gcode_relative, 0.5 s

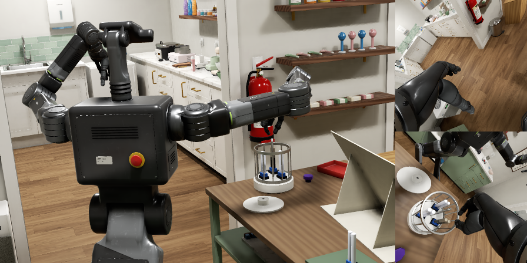R 437 -419 1098, 16 11 -98, -51 86 1, 4, tips 15 32 123, 16 60 124, 6 43 74, -10 40 66, -21 39 59. L 470 218 1310, 0 0 -100, -100 0 0, 96, tips 15 12 123, 21 -106 124, 4 -106 125, -13 -107 122, -28 -104 102. Base. Camera -1538 -547 1625, 95 20 -25, 19 -98 -7

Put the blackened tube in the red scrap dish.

T1 G91 G1 X2.8 Y-0.3 Z-20.2 A0.1 B-0.3 C0.3 S10.6
T2 G91 G1 X-0.7 Y-0.3 Z0.3
